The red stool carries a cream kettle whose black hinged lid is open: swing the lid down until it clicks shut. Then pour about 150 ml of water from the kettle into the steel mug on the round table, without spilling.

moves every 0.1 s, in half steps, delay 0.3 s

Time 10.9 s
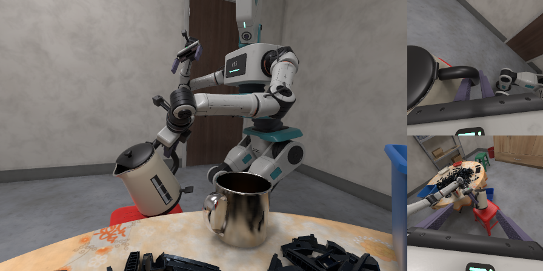C509 R477457502491559420416539538128e469475602 L471545428476567571550446568023e558497408

L509452505496490505500
L514438507495486507500
L519426513496480505500
L528418516496476505500
L538416519496474505500
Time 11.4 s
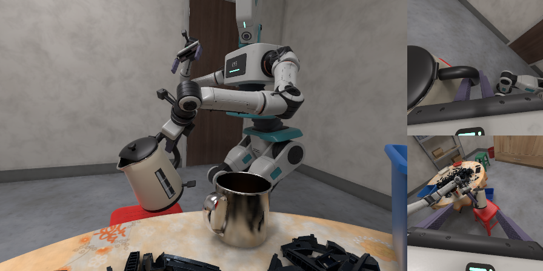C509 R477457502491559420416539538128e469475602 L473538429470567568544447572023e567496404

L550420521496470505500
L560430521497468503500
L559446518497474503500
L544464513497484503500e567408485
L533476509495490502500e541388487
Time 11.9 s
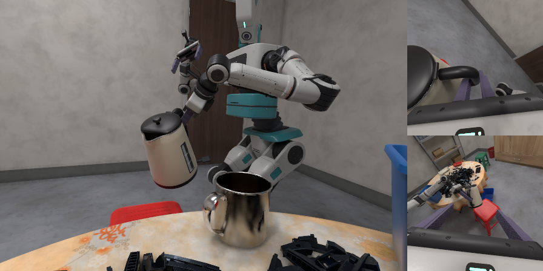C509 R477457502491559420416539538128e469475602 L484518434451567556523447582023e594484397

Re500498500 L527478514494494504500e522344486
Re498498499 L528478510492492504500e511326498
L535478497493484502500e521348520
L555470477497474503500e545354541
L564468467499474502500e560392553
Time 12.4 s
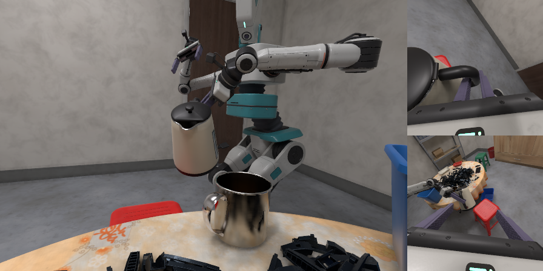C509 R477457502491559420416539538128e469475602 L494511439445566551512445583023e605453394

L555468458504480499500e561444549
L543470443508486501500e554482540
L531470428512492502500e535504523
L520470418516496503500e513518506
L510472415518500502500
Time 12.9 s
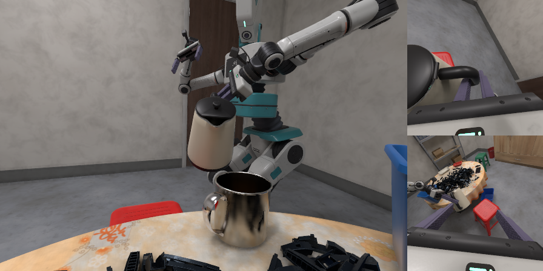C509 R477457502491559420416539538128e469475603 L507505433435562544495439579023e621431405

L509474419518500502500
L507472424520500503500
L505472430522500503500
L504474440523500502500
L504474451520500503500
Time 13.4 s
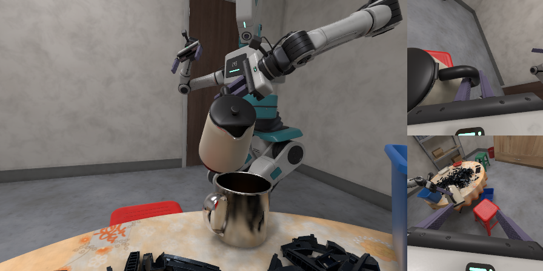C509 R477457502491559420416539538128e469475602 L512499411433549555495423564023e621439402

L503476461516500501500
L503480467514500503500
L502484475510498501500
L501488485506498502500
L500490494
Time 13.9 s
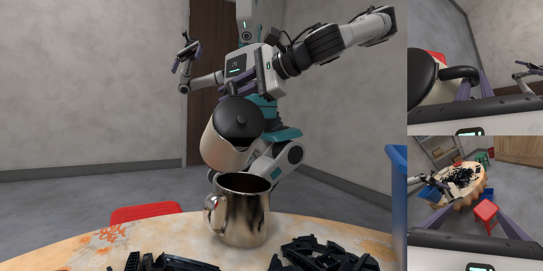C509 R477457502491559420416539538128e469475602 L513494396432536564497411546023e614446398

hold
L502492501503500499500
hold
hold
L500494500500500500500
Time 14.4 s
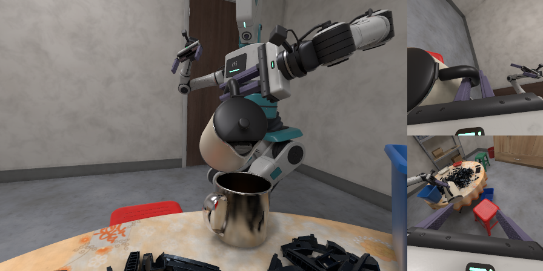C509 R477457502491559420416539538128e469475602 L513493393431533565497409542023e613447397

hold
hold
L502494501501500498500
hold
hold
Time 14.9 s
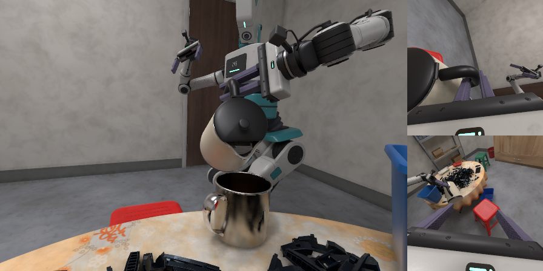C509 R477457502491559420416539538128e469475602 L513493393432532566496409541023e613448397

hold
hold
hold
hold
hold
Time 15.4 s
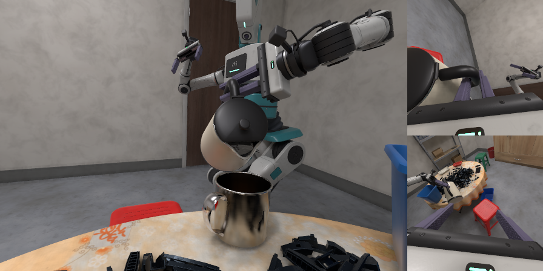C509 R477457502491559420416539538128e469475602 L514493393432533566496409541023e613448397

hold
hold
hold
hold
hold
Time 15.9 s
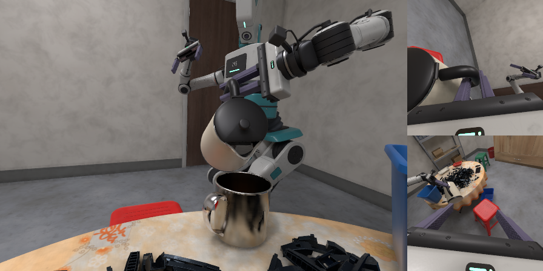C509 R477457502491559420416539538128e469475602 L514493393432533566496409541023e613448397

hold
L501492498502500501500
L499490496504500501500
L501488492507498505500
L500486487509496505500
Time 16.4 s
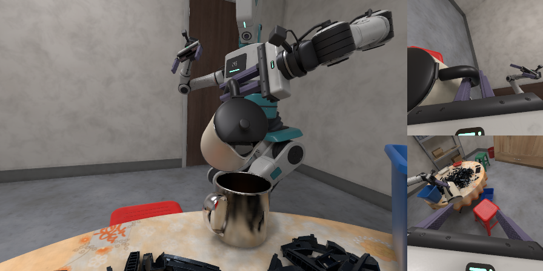C509 R477457502491559420416539538128e469475602 L514493393432533566496409541023e613448397

L501486484509496503500
L500484483511496504500
L499486485511496506500
L501486485509498505500
L502486488508498503500
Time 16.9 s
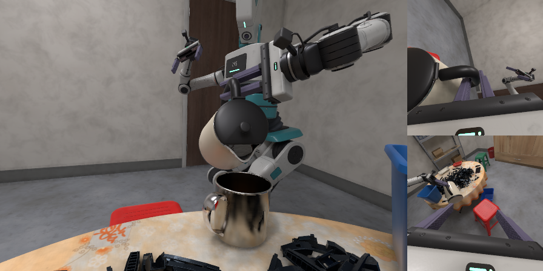C509 R477457502491559420416539538128e469475602 L513491390430525566498406534023e611450396

L499484491508498503500
L500486494508500501500
L500486494508500501500
L502486494508500503500
L500486494507498505500
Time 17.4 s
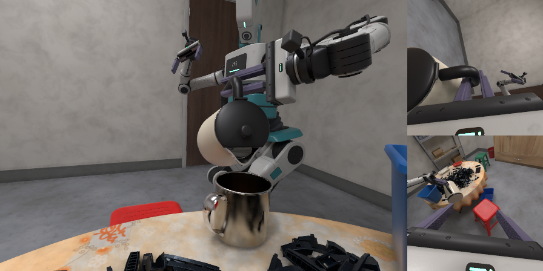C509 R477457502491559420416539538128e469475602 L513489386428519567500404526023e609453395

L500488494506500502500
L503486492506500500500
L503486492508500503500
L500486494509500503500
L500488494508500501500
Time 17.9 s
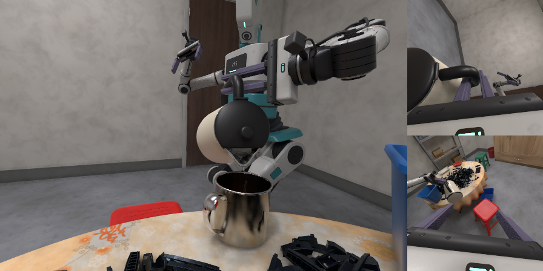C509 R477457502491559420416539538128e469475602 L514488384428515568500402522023e607454394

L500484494506498502500
L500486494508498503500
L502488494508500501500
L502488494508500501500
L499486496
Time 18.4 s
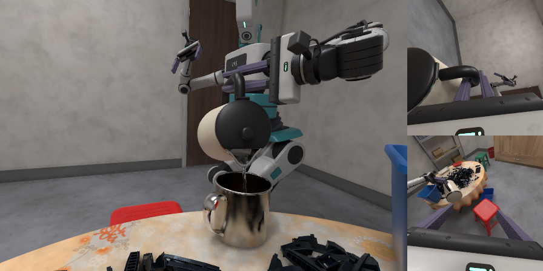C509 R477457502491559420416539538128e469475602 L514486382427511568501401517023e605456394

L499488497506500502500
L501490498
hold
hold
hold
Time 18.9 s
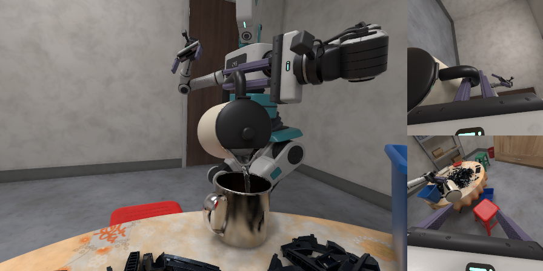C509 R477457502491559420416539538128e469475602 L514485380428508568501401512023e604458393

hold
hold
L499488502
hold
hold
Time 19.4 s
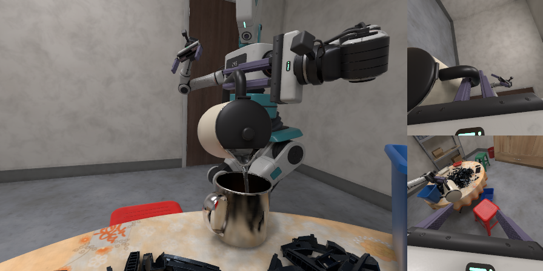C509 R477457502491559420416539538128e469475602 L514485380427508568501401512023e604458393

hold
hold
hold
hold
hold
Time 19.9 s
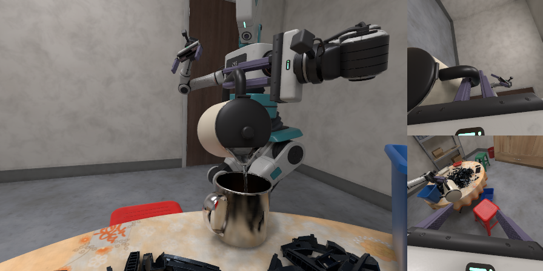C509 R477457502491559420416539538128e469475602 L514484380427508568501401513023e604458393

hold
hold
hold
hold
hold
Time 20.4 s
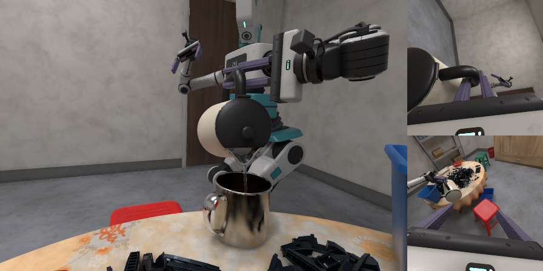C509 R477457502491559420416539538128e469475602 L514484380427508568501401512023e604458393

hold
hold
hold
hold
hold
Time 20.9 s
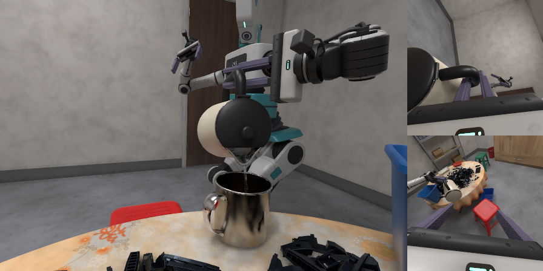C509 R477457502491559420416539538128e469475602 L514484380427508568501401512023e604458393

hold
hold
hold
hold
hold
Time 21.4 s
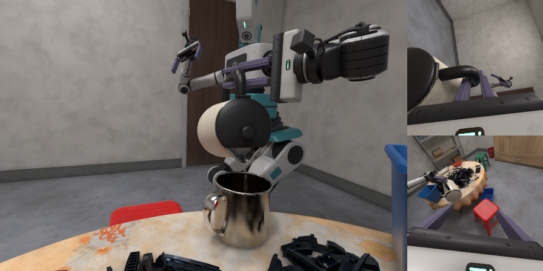C509 R477457502491559420416539538128e469475602 L514484380427508568501401512023e604458393

hold
L501494503
L500496506500500500500
L501498511497500501500
L500502519491500501500
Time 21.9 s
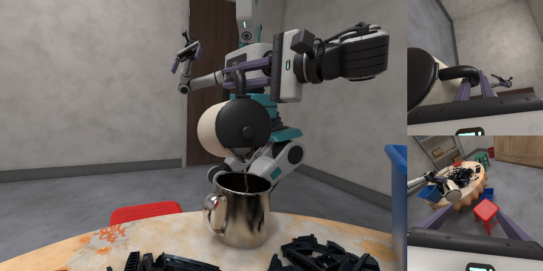C509 R477457502491559420416539538128e469475602 L514484380427508568501401512023e604457393

L499508527487500500500
L500510530485500499500
L500512530484502497500
L498512529484502497500
L499508527485500499500
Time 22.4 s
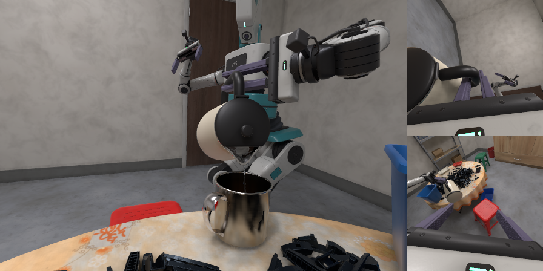C509 R477457502491559420416539538128e469475602 L513487385427515567501403522023e609452395

L502506520489500501500
L502502513492500499500
hold
hold
hold
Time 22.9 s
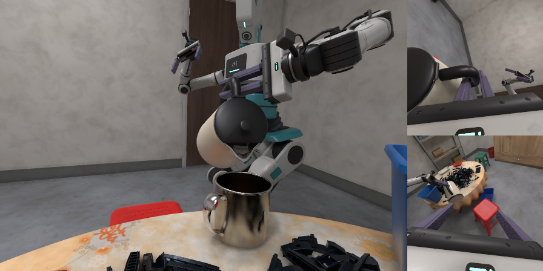C509 R477457502491559420416539538128e469475602 L513491392428526564499407536023e613447397

hold
hold
L500494500497500501500
hold
hold
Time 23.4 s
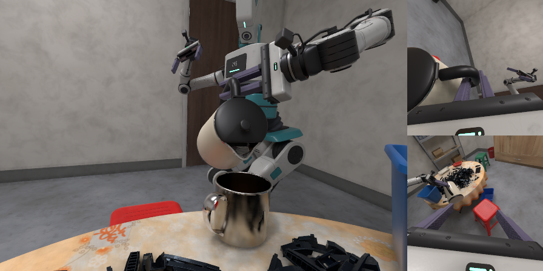C509 R477457502491559420416539538128e469475602 L513491392428527564499407537023e613447397

hold
hold
hold
hold
hold
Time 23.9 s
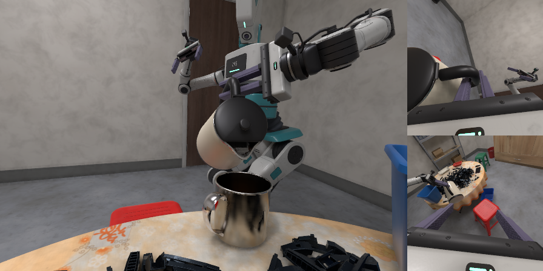C509 R477457502491559420416539538128e469475602 L513491392428527563499408538023e614447397

hold
L501494503
hold
L502494501
hold
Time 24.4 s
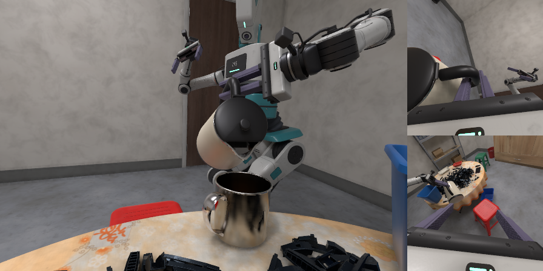C509 R477457502491559420416539538128e469475602 L513491392428527563499408538023e614447397

Le504514499
hold
hold
Le503510499
L501496504498500499500
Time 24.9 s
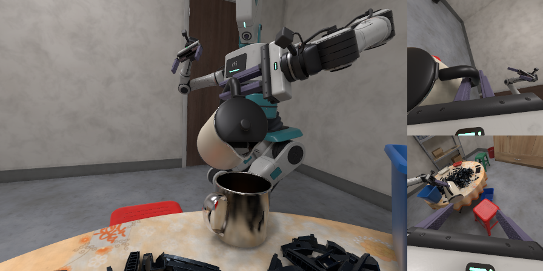C509 R477457502491559420416539538128e469475602 L513491392428528563498408539023e614448397

L498496512496500501500
L498502523489500501500
L499508534484500499500
L499512544477500498500e528484516
L498516554471502498500e533484520
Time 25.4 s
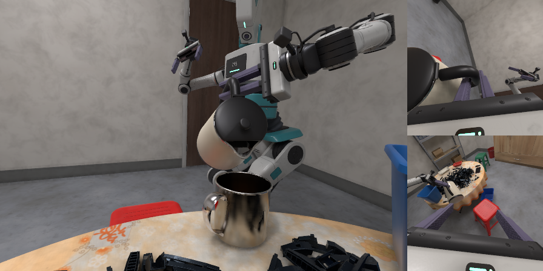C509 R477457502491559420416539538128e469475602 L513492394428529562499409541023e617448398

L497518563467502497500
L497522569465500496500
L495524575465500496500
L497528577465502496500
L494530578465502496500
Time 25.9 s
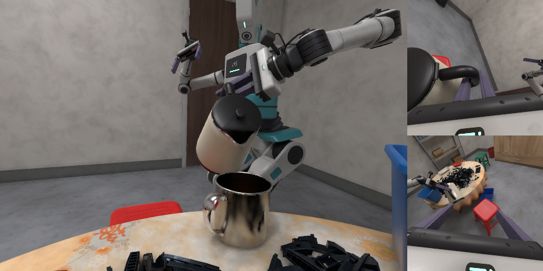C509 R477457502491559420416539538128e469475602 L511498408429547552496423564023e625442404

L495530576465502496500
L491528569469506498500e465460492
L482522553477508500500e452478481
L476516538480510502500e448490478
L470516532482514502500e448512472
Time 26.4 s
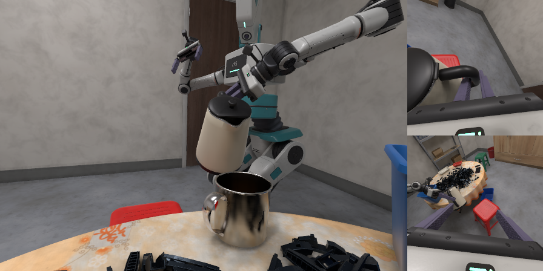C509 R477457502491559420416539538128e469475602 L509508430431564534493448585023e622431406

L455520525482520502500e452564460
L436522507484526503500
L424522488490532505500
L424526482494534506500
L431532480492532506500
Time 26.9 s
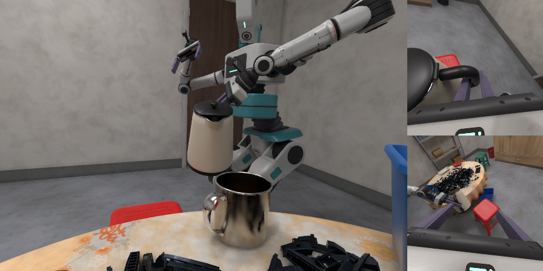C509 R477457502491559420416539538128e469475602 L500516440436569534506460591023e608447395

L441544482492530504500
L451556483492528504500
L464568483492528506500
L474574483492526506500
L480578485494522504500
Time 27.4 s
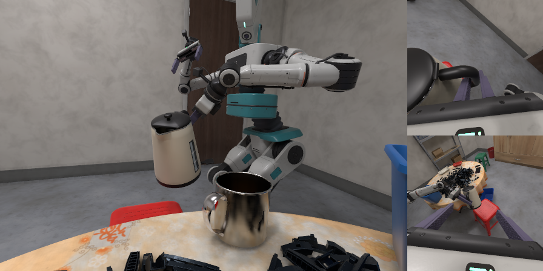C509 R477457502491559420416539538128e469475602 L481528436450568553535460584023e587484396

L486576487492516506500
L491568489491512507500
L493560489489508507500
L498556495487506508500
L500550500483502511500
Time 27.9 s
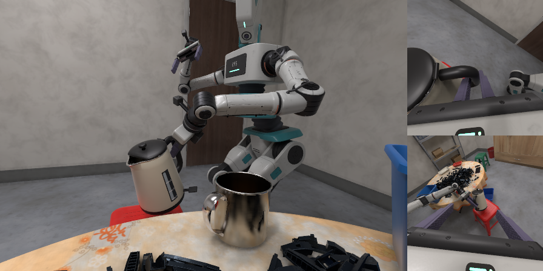C509 R477457502491559420416539538128e469475602 L475551433462568563553461575023e573497403

L504546501482500515500
L504542501480500516500
L505538504478500516500
L507536505480500514500
L506530502483502511500
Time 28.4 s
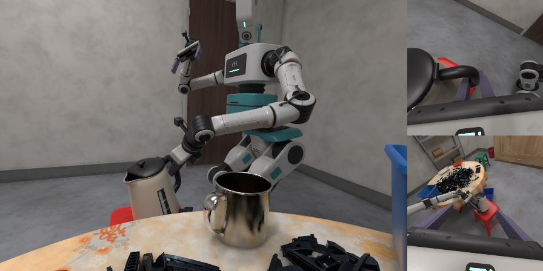C509 R477457502491559420416539538128e469475602 L475568433459571557559473576023e575501406

L504526501489502509500
L501520503494500506500
L503514503497500503500
L502508501499500502500
hold
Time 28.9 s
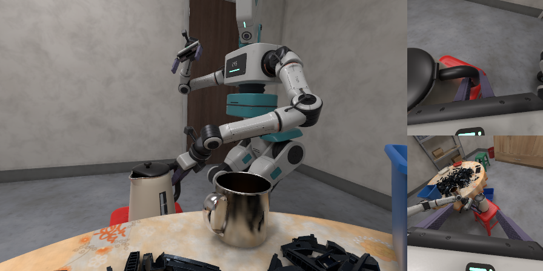C509 R477457502491559420416539538128e469475602 L475577434451575545561493579023e580503407

hold
L500506500501500503531
hold
hold
hold
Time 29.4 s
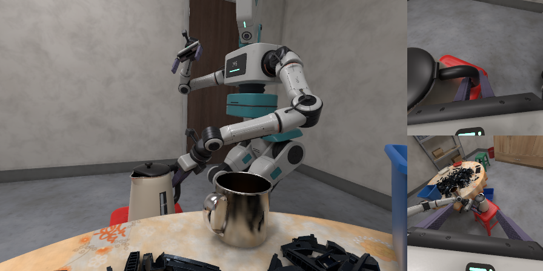C509 R477457502491559420416539538128e469475602 L475578434451575544561494579023e580503408

L502506501
hold
hold
hold
hold
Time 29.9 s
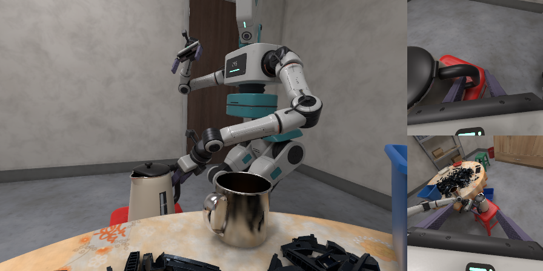C509 R477457502491559420416539538128e469475602 L475579434450575544561494579054e580504408

hold
L500502500
L501504498
hold
L500500500
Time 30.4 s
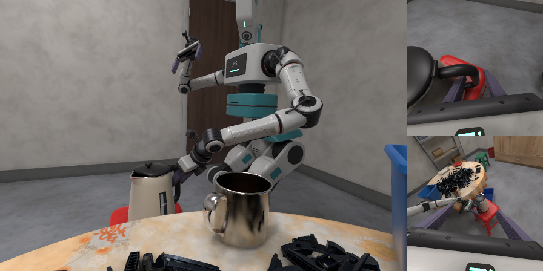C509 R477457502491559420416539538128e469475602 L475579434450575544561494579054e580504408

hold
hold
L503494497
L508488494
L515478486
